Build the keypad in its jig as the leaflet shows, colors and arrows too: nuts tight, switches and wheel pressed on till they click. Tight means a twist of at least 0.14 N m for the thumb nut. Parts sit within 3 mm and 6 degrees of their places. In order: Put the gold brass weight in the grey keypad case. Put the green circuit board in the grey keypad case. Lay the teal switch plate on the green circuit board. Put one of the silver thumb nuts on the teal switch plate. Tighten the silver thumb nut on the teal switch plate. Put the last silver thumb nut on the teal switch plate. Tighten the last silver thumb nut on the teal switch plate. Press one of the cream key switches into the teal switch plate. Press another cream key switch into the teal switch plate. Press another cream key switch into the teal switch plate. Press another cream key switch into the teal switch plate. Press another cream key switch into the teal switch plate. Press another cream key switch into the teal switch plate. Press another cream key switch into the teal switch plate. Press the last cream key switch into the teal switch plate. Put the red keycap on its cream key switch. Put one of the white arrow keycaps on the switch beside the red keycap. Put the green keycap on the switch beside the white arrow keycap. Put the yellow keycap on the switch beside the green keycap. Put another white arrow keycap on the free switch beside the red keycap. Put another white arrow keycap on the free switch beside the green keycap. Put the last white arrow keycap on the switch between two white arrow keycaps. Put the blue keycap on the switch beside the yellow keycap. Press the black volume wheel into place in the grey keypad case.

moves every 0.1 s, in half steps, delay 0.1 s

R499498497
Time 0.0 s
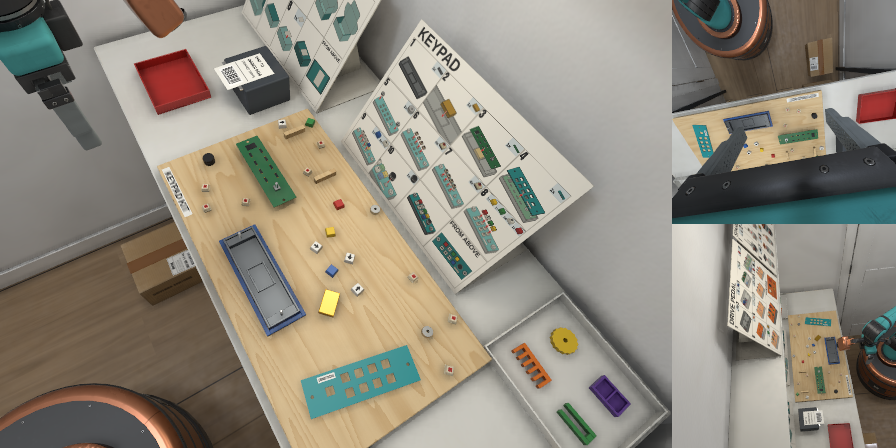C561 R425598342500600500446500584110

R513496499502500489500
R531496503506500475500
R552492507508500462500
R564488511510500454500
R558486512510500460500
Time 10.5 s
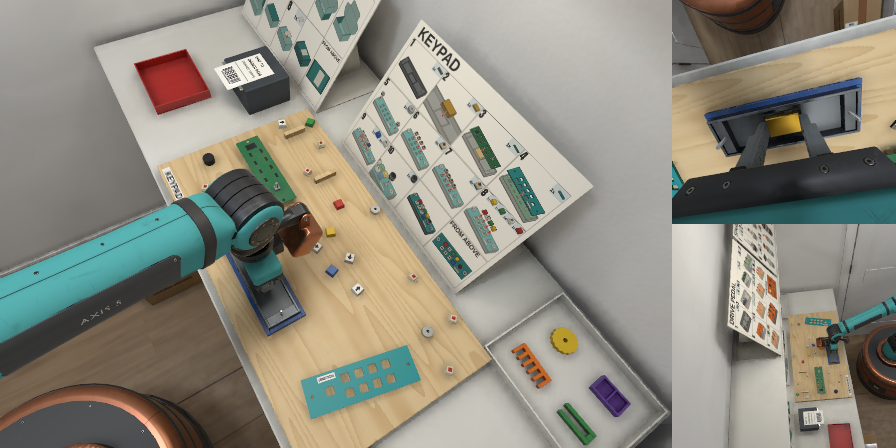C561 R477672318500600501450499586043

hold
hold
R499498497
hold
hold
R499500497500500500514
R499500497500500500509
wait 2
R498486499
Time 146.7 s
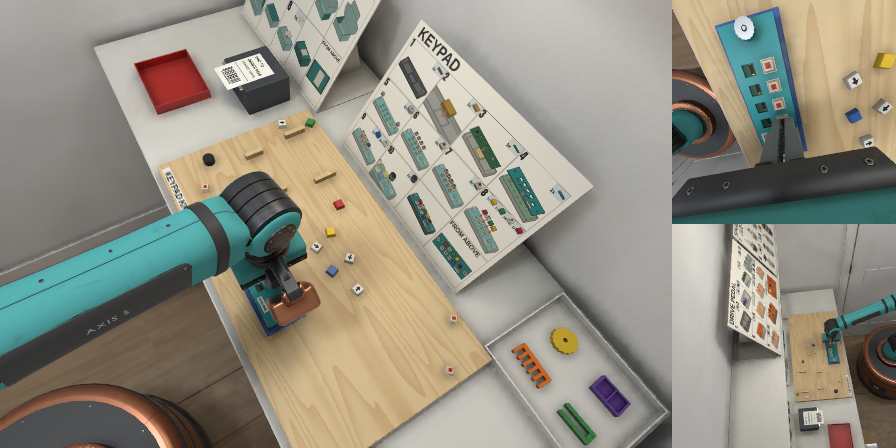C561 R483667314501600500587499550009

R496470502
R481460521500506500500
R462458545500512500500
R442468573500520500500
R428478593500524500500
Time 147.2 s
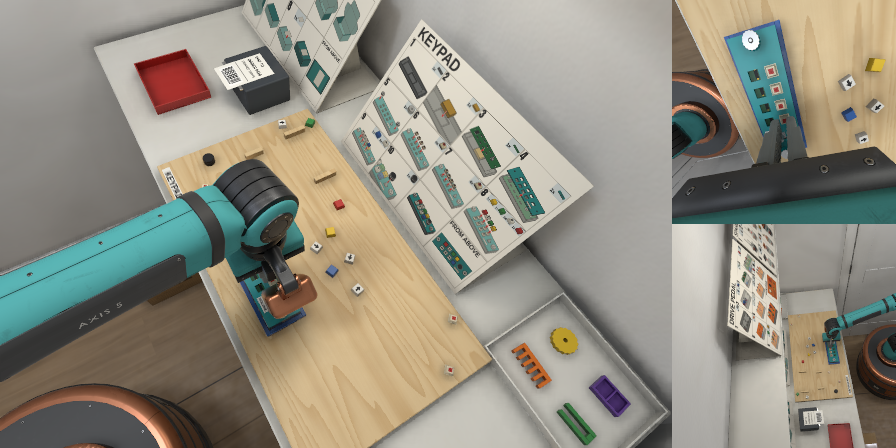C561 R480662318501600500588499547009

R421486603502528501500
R419492610502532501500
R417496610502534501500
R415498609501534503500
R416500609501534503500
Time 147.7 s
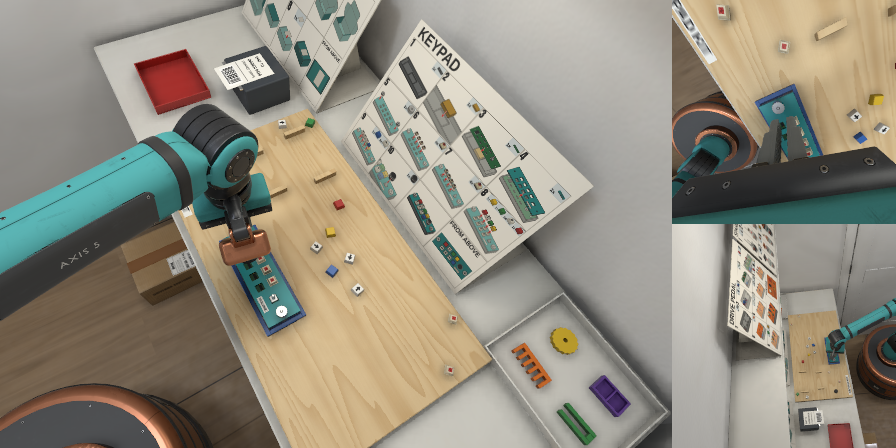C561 R465660337501600500596499529009

R415506609501532502500
R415508608502530500500
R418508603502528500500
R429512583502522500500
R447518561
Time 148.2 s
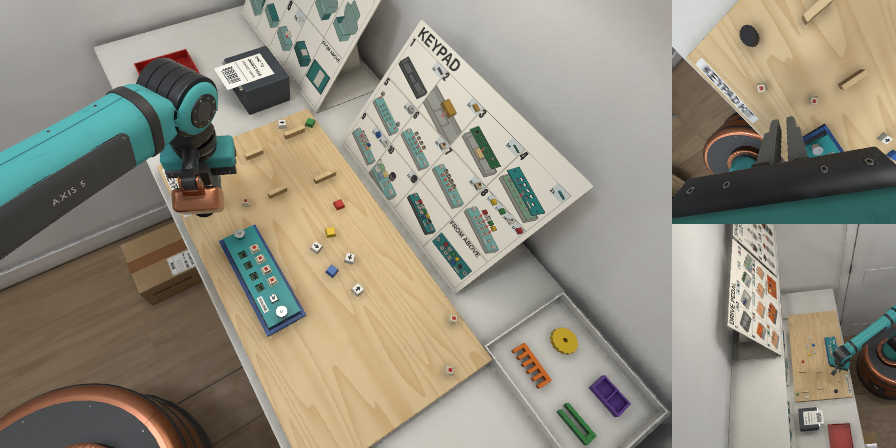C561 R450661358501600500600499509009

R467516534502508502500
hold
hold
R498498500500500500500
hold
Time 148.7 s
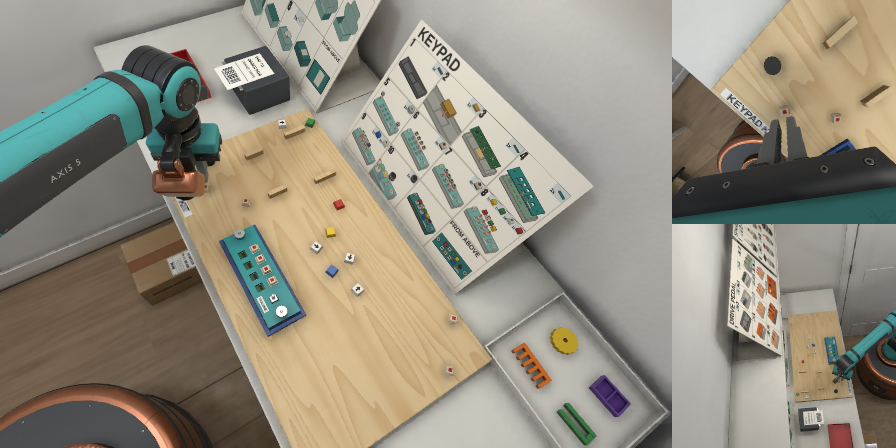C561 R444664364500600500600500504009

hold
R502516498
R504532498
R504546498
R504544500
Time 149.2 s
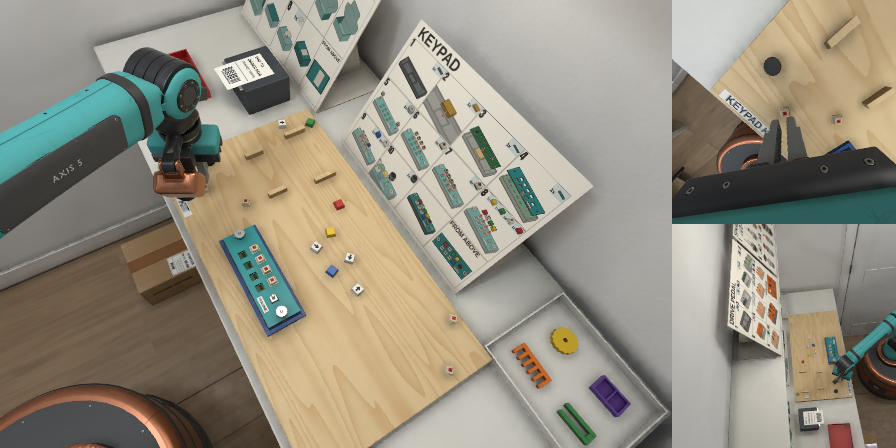C561 R445667364500600500600500504009

R500532498
hold
hold
hold
hold
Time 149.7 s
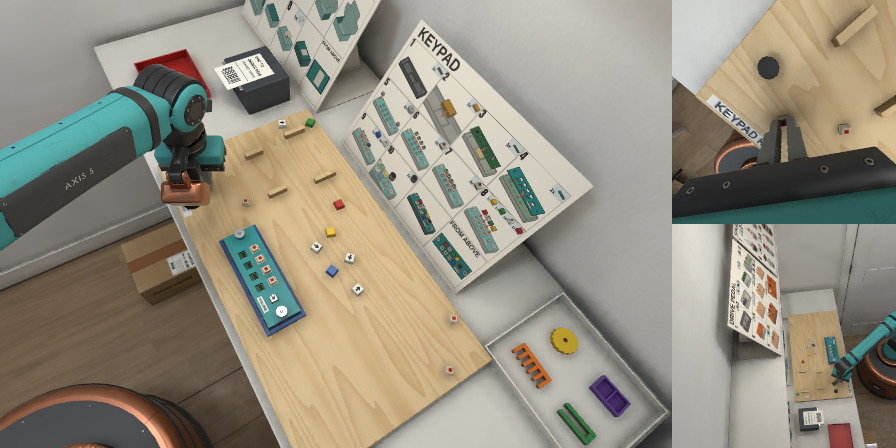C561 R445672364501600500600499504009

R500498498500500500491
hold
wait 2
R500494498
R500486498
R502468494500496500500
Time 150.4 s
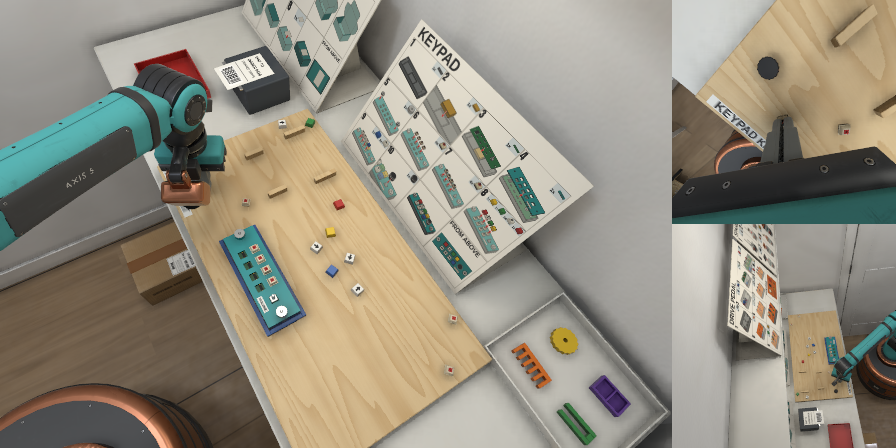C561 R445672365501600500600499504003

R504444490500490500500
R517430471500482500500
R536432442500474500500
R551448416502468500500
R561468397500462500500
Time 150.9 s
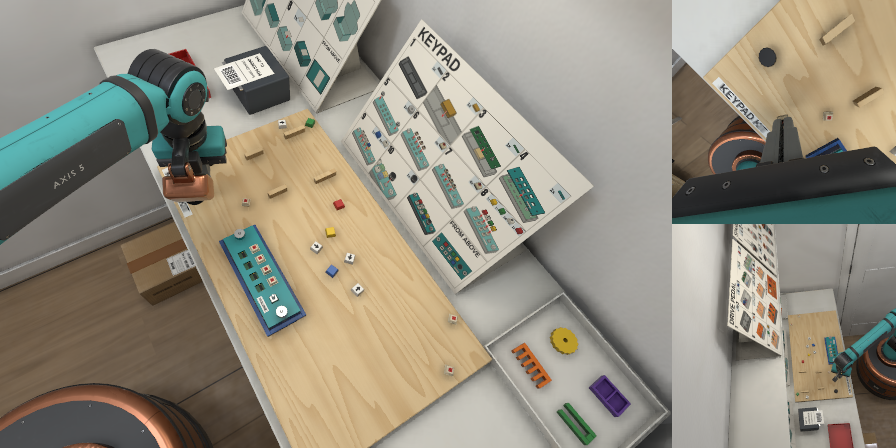C561 R449661358500600500599500516003

R568484385500460500500
R571492380498458498500
R573496379499460498500
R572500381499462497500
R561512397500470500500
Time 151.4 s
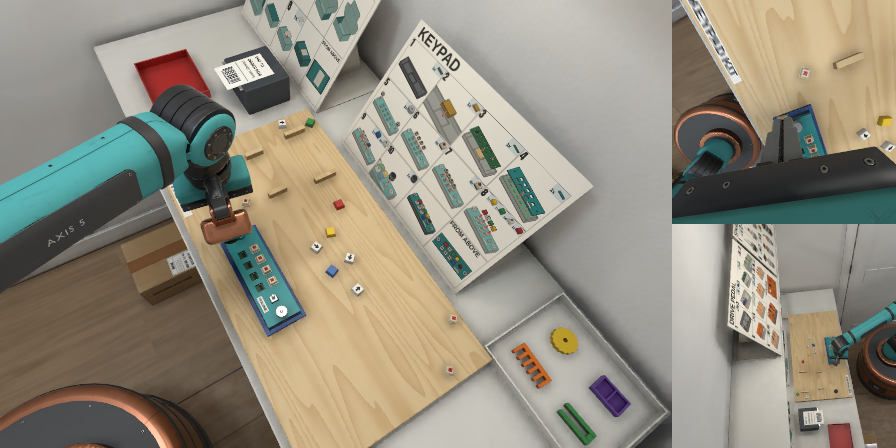C561 R464659334500600501590500544003

R543526425500478500500
R524532454498486499500
R510524478
hold
hold
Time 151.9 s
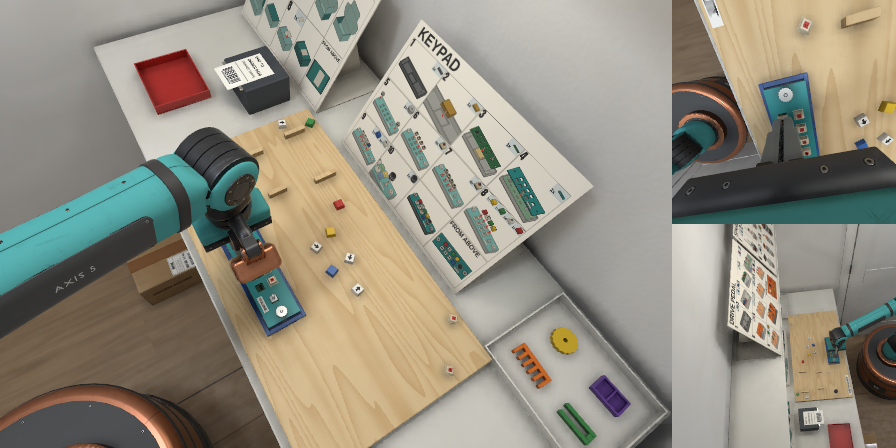C561 R468664327500600500586500551003

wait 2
R499504497
R500512496
R499516497
R499516497
R498516499
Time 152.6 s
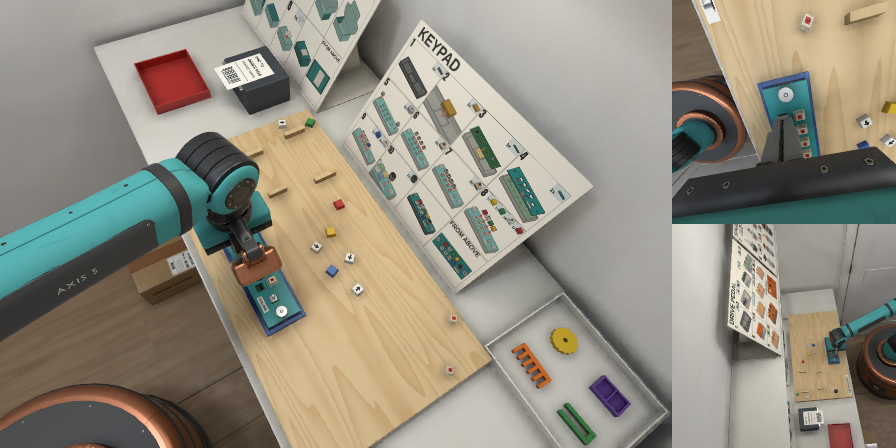C561 R468666327500600500586500551003

R498514499
R498512499
hold
R498502499
R498498499
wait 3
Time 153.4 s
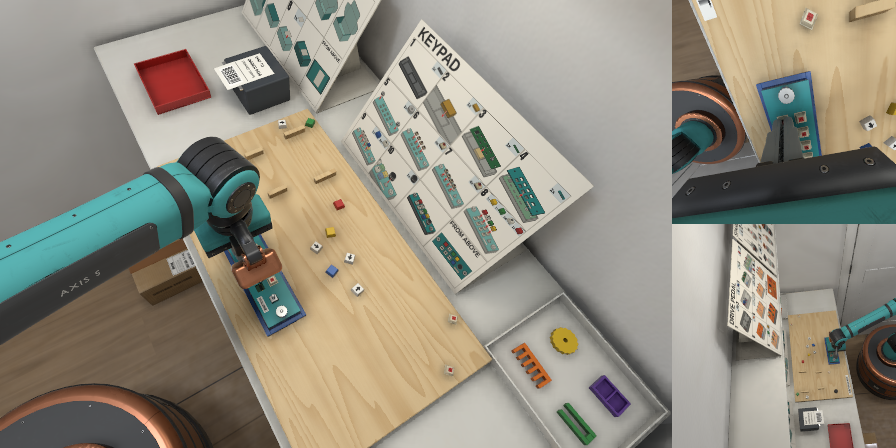C561 R468667326500600500586500551003

R498498499502500501514
R498498499502500501507
R501500498
hold
R501492498
R498480499
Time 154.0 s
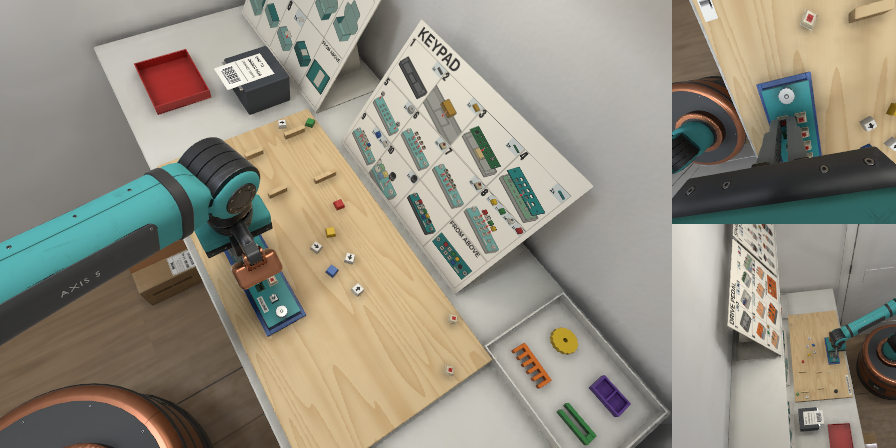C561 R468667327500600501586500551009

R497466512501508498500
R496458535501522498500
R496462558500534500500
R496472573500544500500
R497486581500550500500
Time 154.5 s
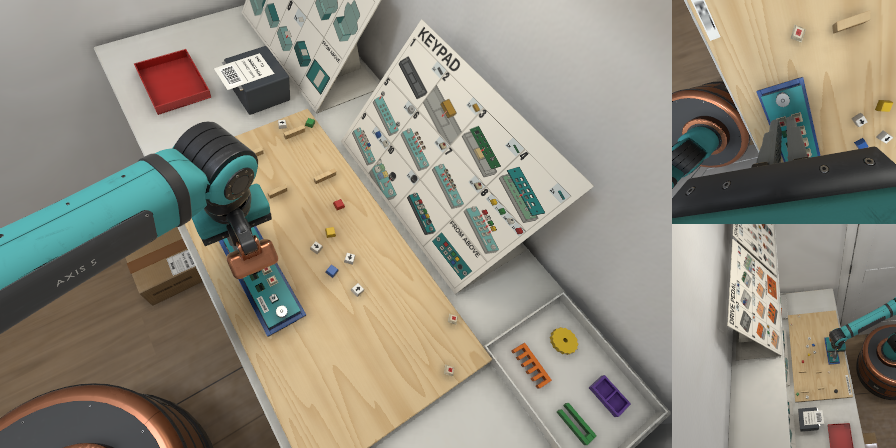C561 R468661334501600501593499538009

R495494580500552500500
R493498582500552500500
R490498586500552500500
R489502583502548500500
R491512575502540500500
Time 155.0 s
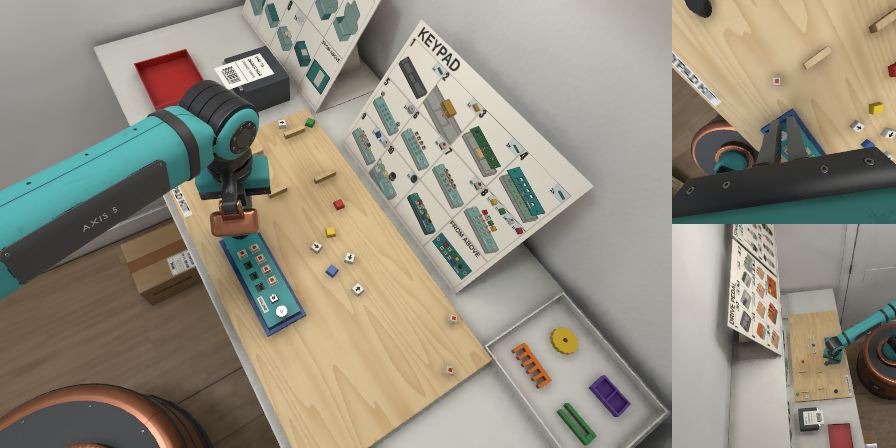C561 R467661348501600500600499508009

R493516556502526500500
hold
R497504514
hold
hold
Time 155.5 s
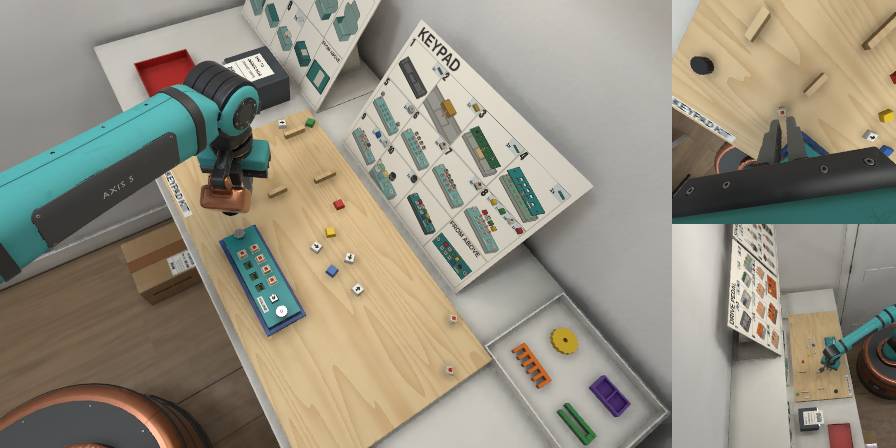C561 R466663357501600500600499493009

hold
hold
R500514496500502500500
R500532494
R499546492
R498546494
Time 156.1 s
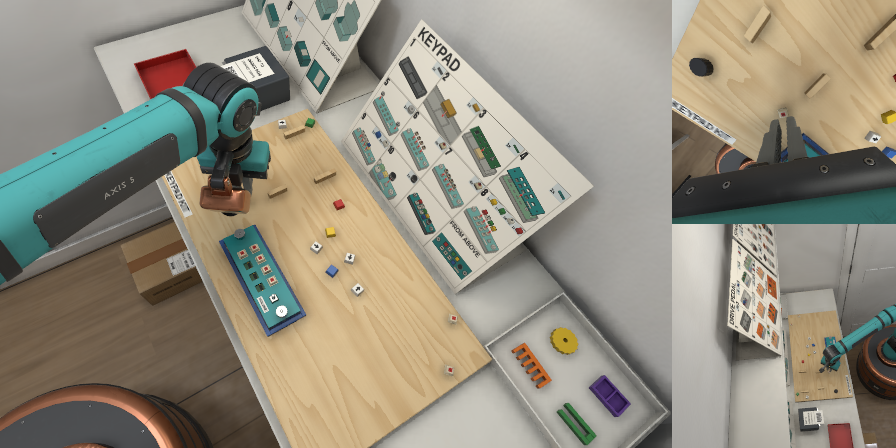C561 R466666357501600500600499492009

R498532496
R498518496
hold
hold
hold
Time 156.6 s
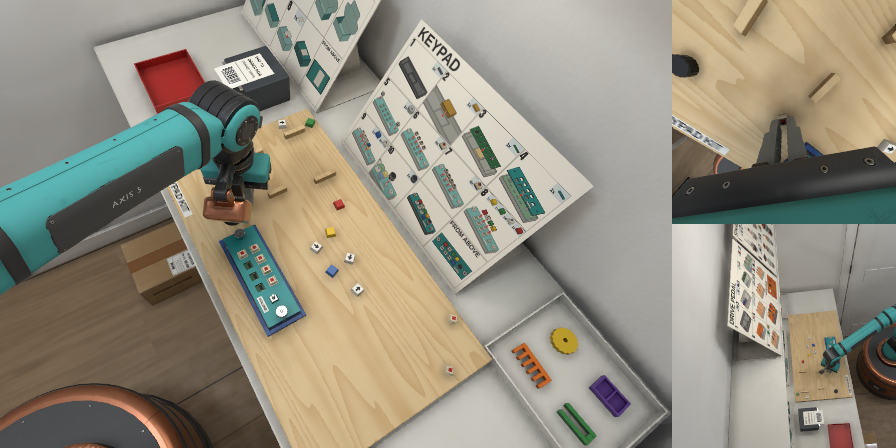C561 R466672357501600500600499492009

hold
hold
R500498498500500500491
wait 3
R500492498
R500486498
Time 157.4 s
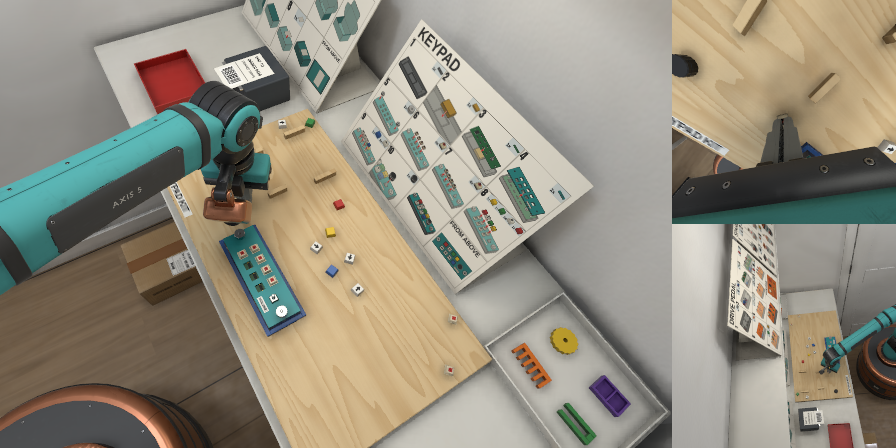C561 R466672357501600500600499492003

R500468494500494500500
R501446488500486500500
R504432470500476500500
R507432446500466500500
R511446424500458500500
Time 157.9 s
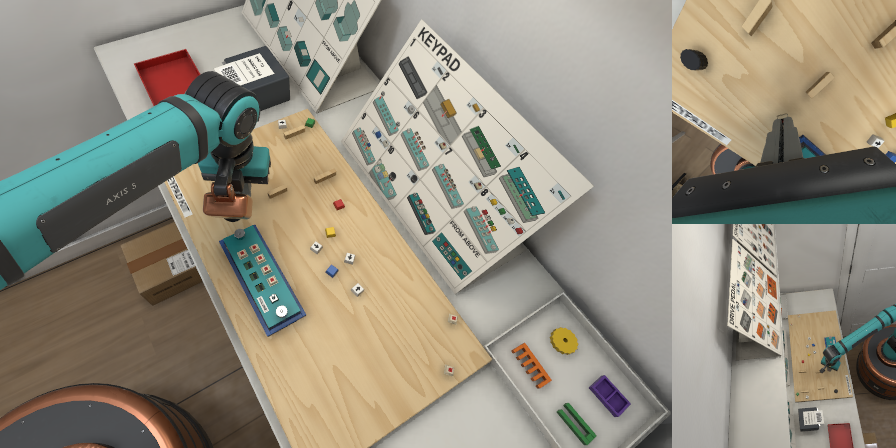C561 R466664355501600500600499500003

R512466406500454500500
R513484397500454500500
R514496393500454500500
R515500389500454500500
R517504386500454500500
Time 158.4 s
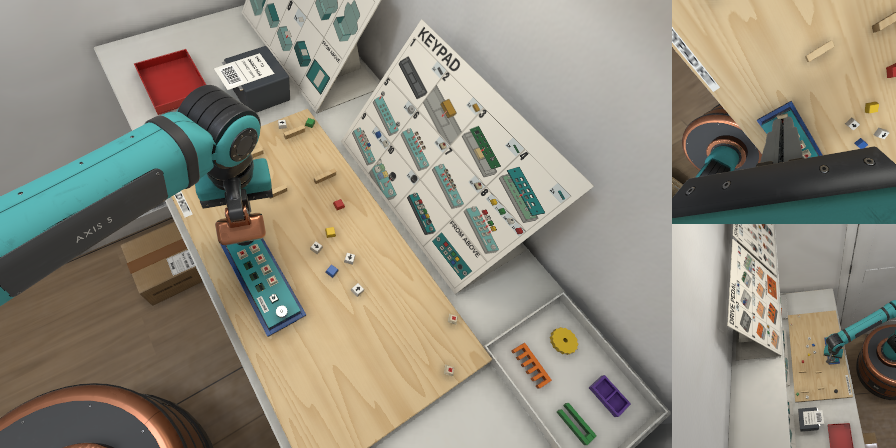C561 R469659337500600501596500529003

R514512399498460499500
R511524422498470499500
R507528452498482499500
R503522477
R501510489
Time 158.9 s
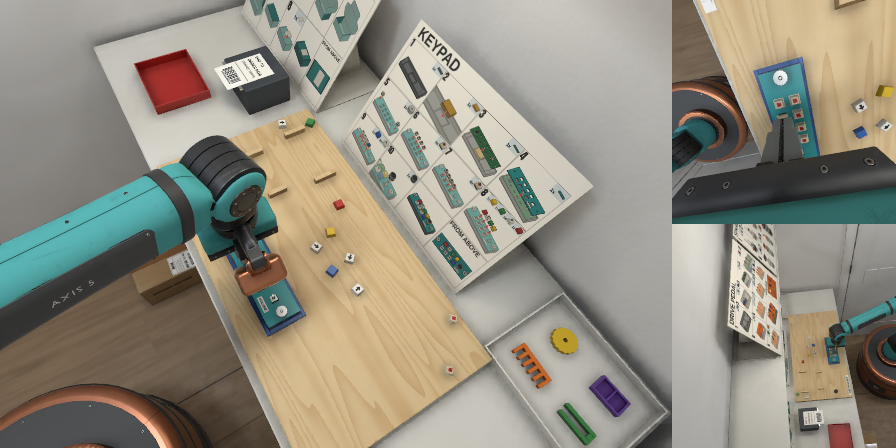C561 R471663321500600500587500550003

hold
hold
hold
R498504499
R498510499
R498514499
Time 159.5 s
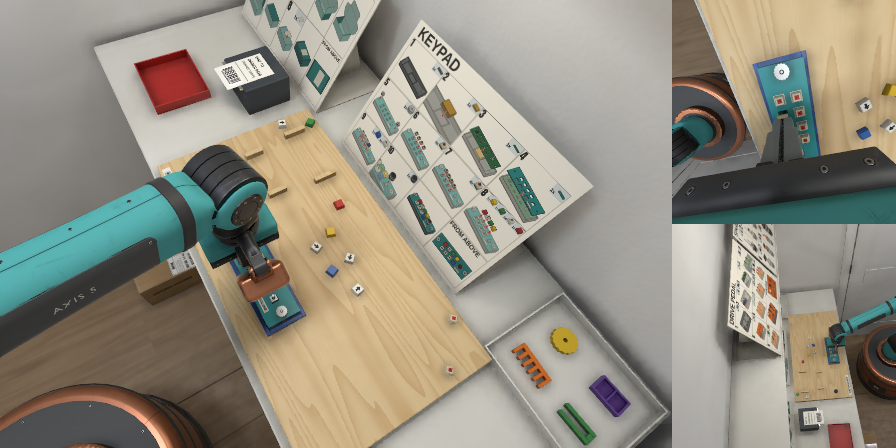C561 R472665321500600500586500550003

R501516498
R501514498
R499514497
hold
hold
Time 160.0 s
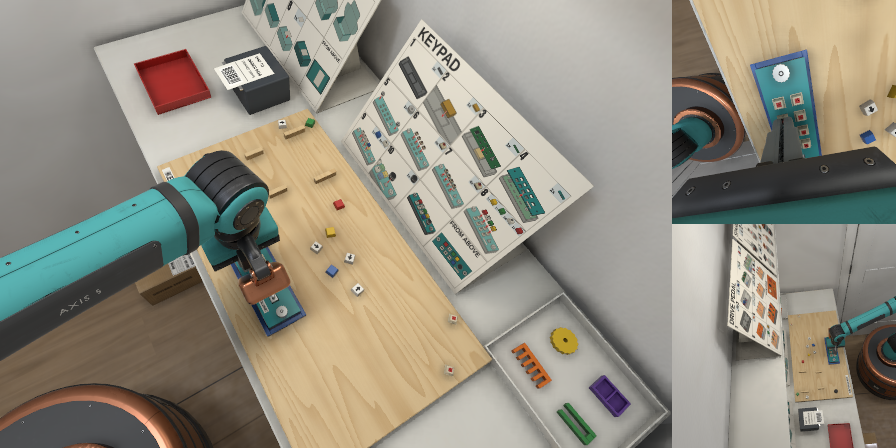C561 R472667321500600501586500550003

R499500497
R498496499
hold
hold
hold
hold
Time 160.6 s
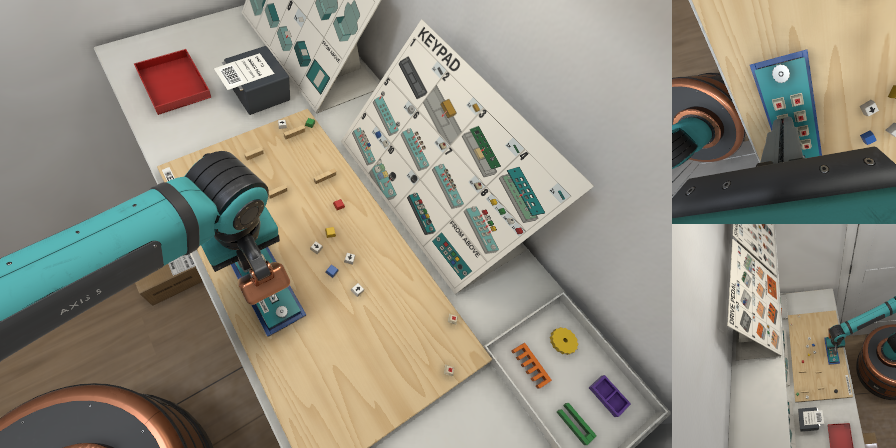C561 R472667321500600500586500550003

hold
R498494499
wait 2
R498494499500498500514
R498494499500498500507
R498486499
R503478495
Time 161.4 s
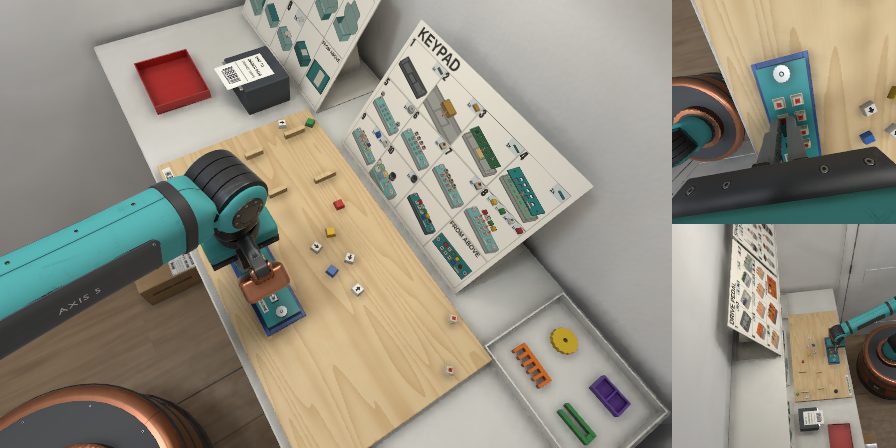C561 R471666321500600500586500551009

R526468483500494500500
R556464468500488500500
R591470454500480500500
R615478445501472498500
R629490437501468498500
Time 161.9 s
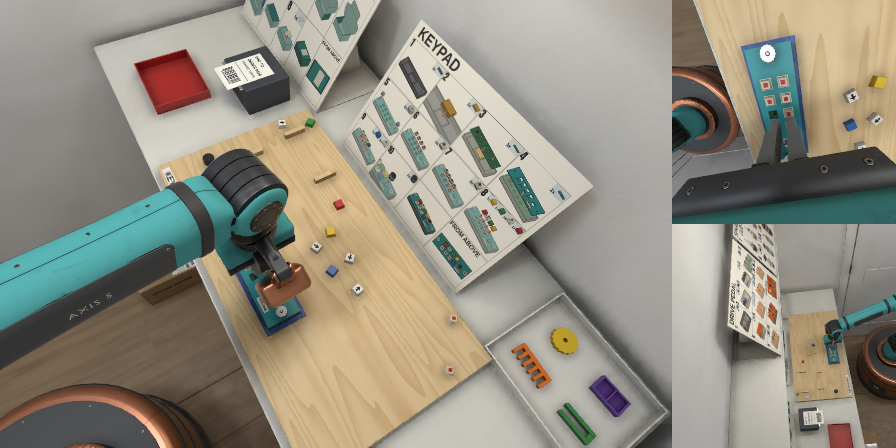C561 R483661316500600500581500558009

R635496432501464498500
R637500430500462500500
R638500432498460499500
R642498431499460499500
R644496431499458499500
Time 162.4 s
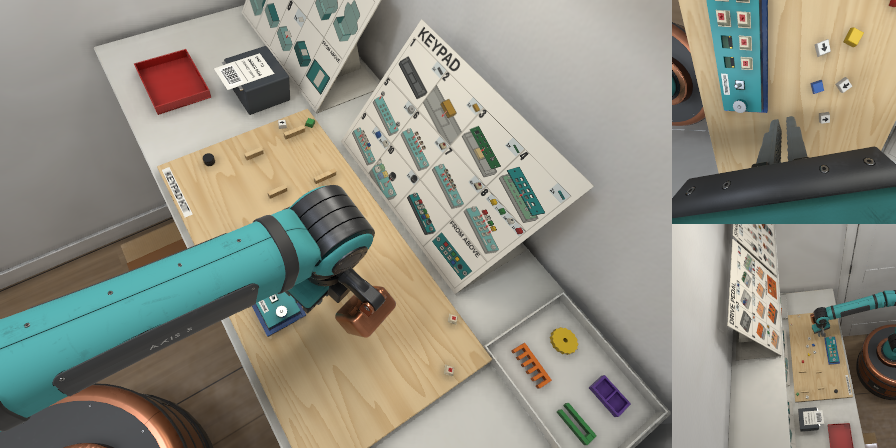C561 R512661302500600501562500578009

R646494428500458497500
R646494425500458497500
R644498424499460498500
R641500424499462498500
R639506429499466498500
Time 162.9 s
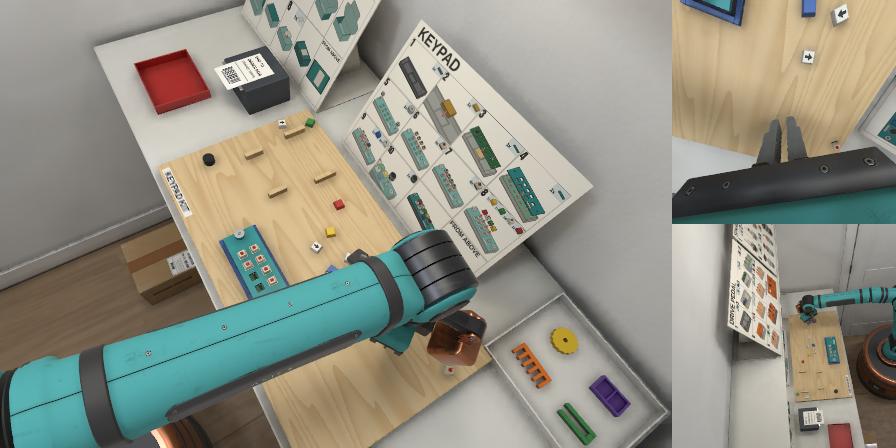C561 R539661288500600501539499592009

R632510432499468498500
R610516441499474498500
R583520454499482498500
R550516472
hold
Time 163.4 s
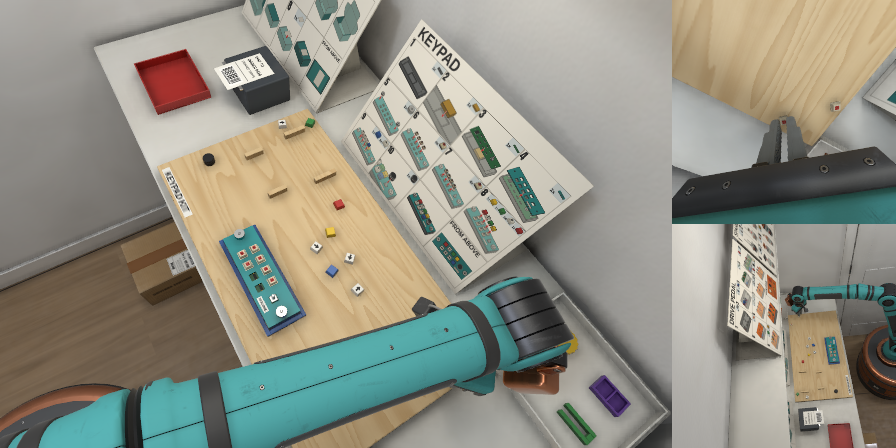C561 R558664279500600501526499596009

hold
hold
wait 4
R497498503
hold
hold
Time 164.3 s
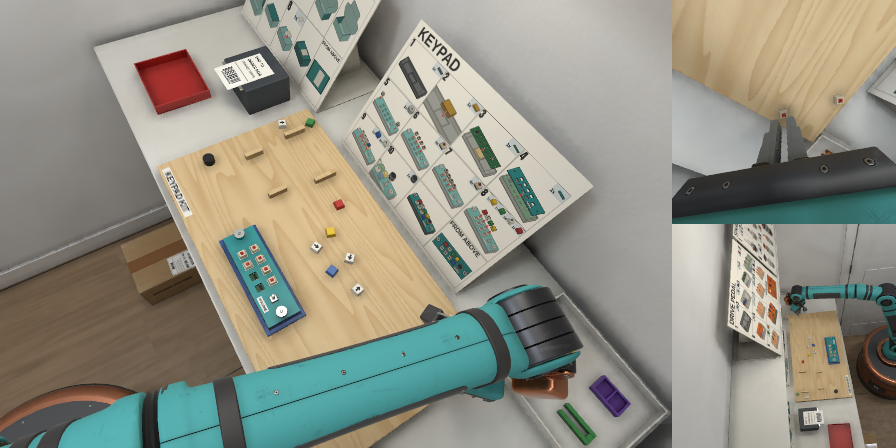C561 R558664278500600501526499597009

hold
hold
R498512501500502500500
R500528500500504500500
R500540500
R501542502
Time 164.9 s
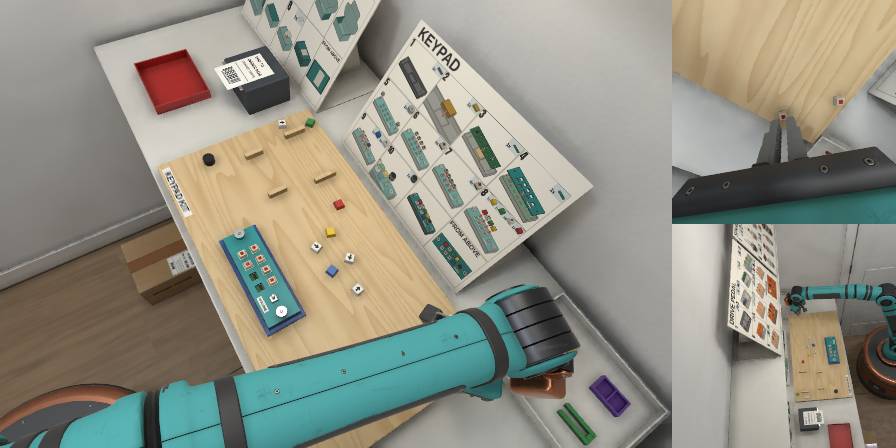C561 R558667279500600501527499596009

R499530502
hold
R498504501
hold
hold
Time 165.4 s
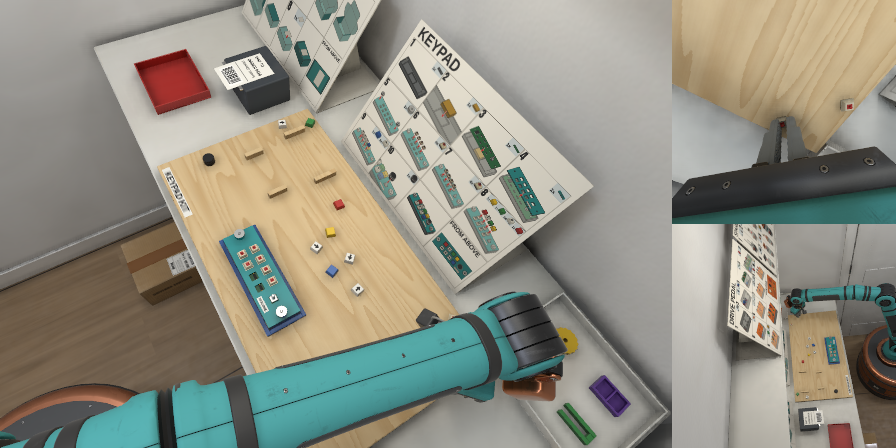C561 R559672279500600501528499596009

hold
R499498498
hold
hold
hold
hold
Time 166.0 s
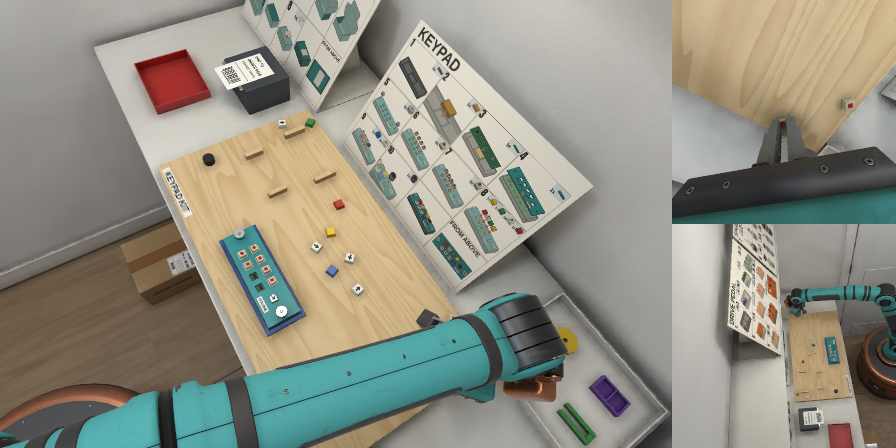C561 R559672278500600501528499596009

R498496499500500500491
hold
R498498501
R498498501
R498494501
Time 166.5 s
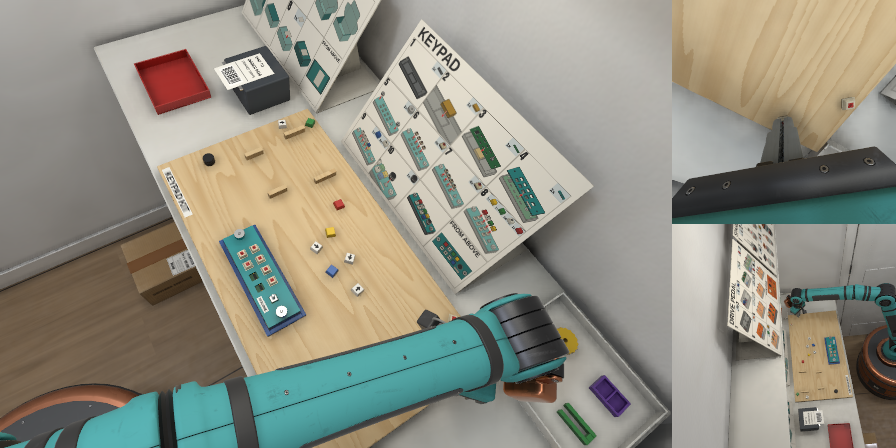C561 R559672278500600501528499596003

R498488501
R495472504500498500500
R489448505500492500500
R467434516500486500500
R433434529500478500500
R402450545500472498500
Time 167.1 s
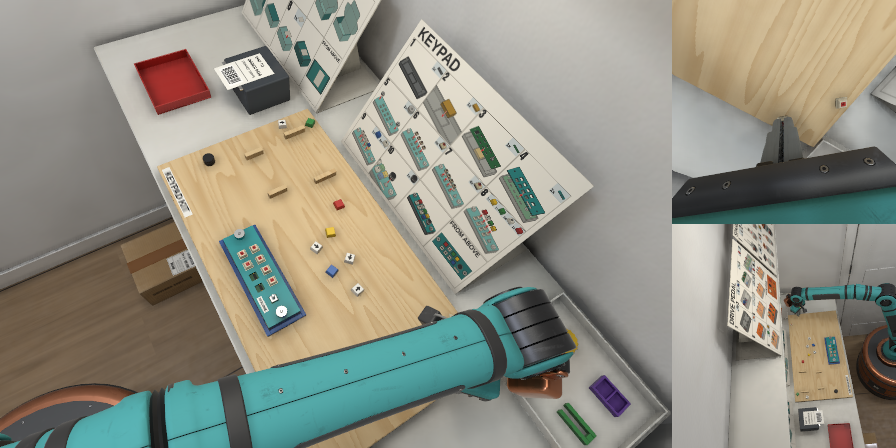C561 R555664280500600501522499598003

R379470556500468500500
R369486560500466500500
R365494561500464500500
R365498562500464500500
R363498562500462500500
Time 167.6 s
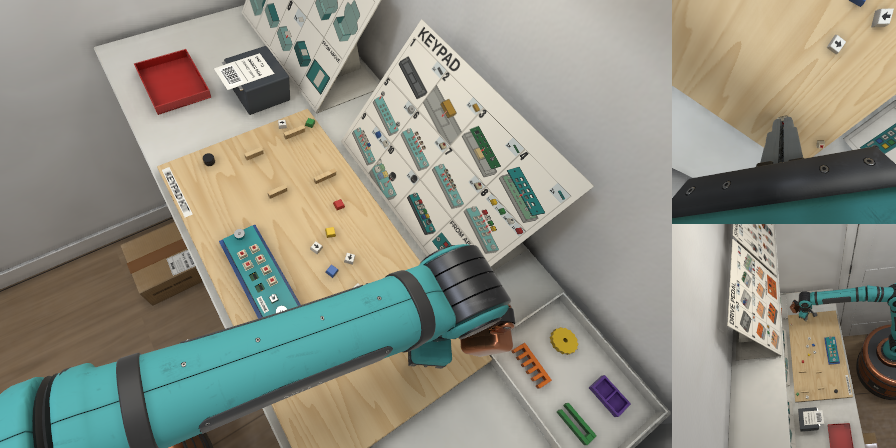C561 R532660291501600500500500600003

R362498563500462502500
R360498562502462502500
R363498561502462502500
R365498561502462500500
R367496560500464500500
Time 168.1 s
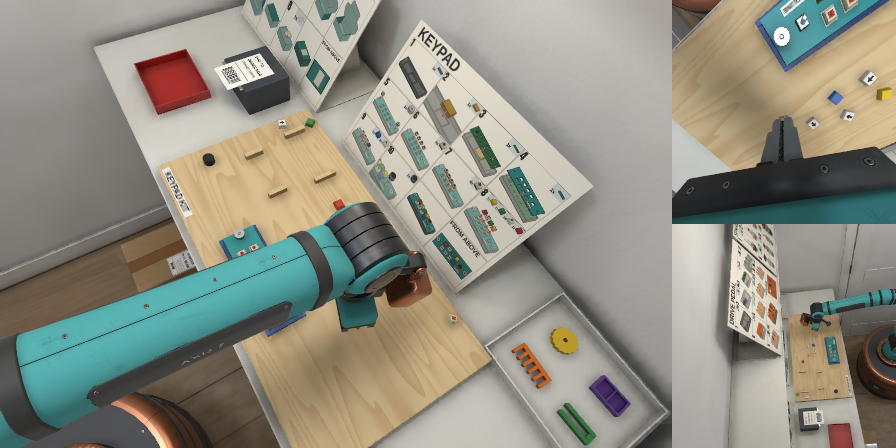C561 R508660302500600500477500597003

R366496559500464500500
R366500558502466501500
R368504557501468503500
R386512549501474503500
R416524537501482503500
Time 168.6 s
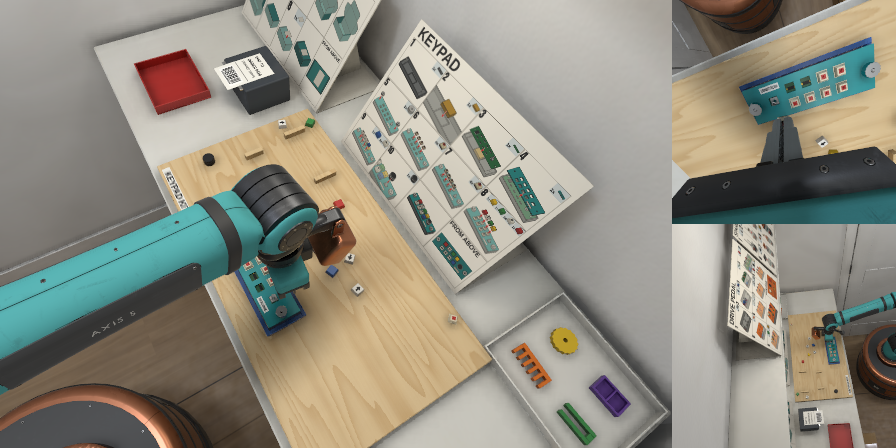C561 R481661315500600500454500589003

R448526525502488501500
hold
hold
R495502501500500500500
hold
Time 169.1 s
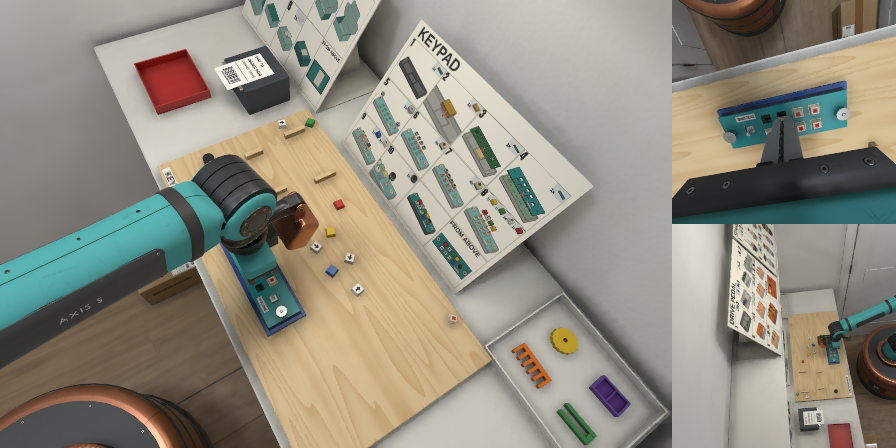C561 R475665318500600501449499586003

hold
R499498497
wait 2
R500498496
R500498496
R500498496
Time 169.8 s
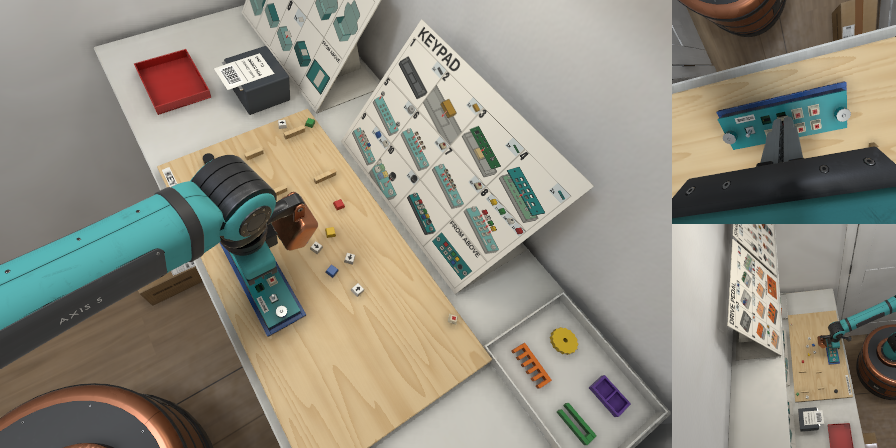C561 R475665318500600500449500586003

hold
hold
R500502496
R500506496500498500500
R500510496
R500512496
